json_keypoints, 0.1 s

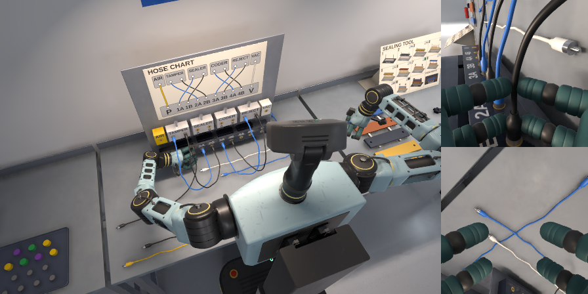R 332 -458 222, 10 12 -99, -77 64 0, 40, tips 19 -28 112, 19 28 113, -19 28 112, -19 -28 113. L 534 158 68, 3 -93 -37, 0 37 -93, 2, tips 19 9 109, 19 -9 109, -19 -12 109, -19 12 109. Base. Camera -203 256 1115, 58 -17 -80, -32 -95 -4
{"right": {"points": [320.2, -472.6, 340.4, 354.8, -477.7, 221.7, 308.6, -438.9, 221.9], "thumb": [18.6, -28.2, 112.5], "index": [18.6, 28.2, 112.6], "middle": [-18.6, 27.9, 112.3], "ring": [-18.6, -28.4, 112.6]}, "left": {"points": [531.1, 269.6, 112.5, 534.2, 162.3, 57.7, 534.1, 154.1, 78.2], "thumb": [18.6, 8.8, 108.9], "index": [18.6, -9.4, 108.7], "middle": [-18.6, -12.2, 108.9], "ring": [-18.6, 12.1, 108.5]}, "base": [0.0, 0.0, 0.000]}

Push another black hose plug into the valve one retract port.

{"right": {"points": [320.9, -472.5, 340.3, 355.5, -477.6, 221.6, 309.1, -438.7, 221.8], "thumb": [18.6, -28.4, 112.4], "index": [18.6, 28.1, 112.8], "middle": [-18.6, 28.2, 112.4], "ring": [-18.6, -28.5, 112.1]}, "left": {"points": [532.6, 270.4, 112.9, 535.8, 166.7, 49.3, 535.7, 151.4, 87.6], "thumb": [18.6, 19.8, 108.9], "index": [18.6, -20.4, 108.7], "middle": [-18.6, -20.2, 108.9], "ring": [-18.6, 20.1, 108.5]}, "base": [-0.2, 0.0, 0.000]}
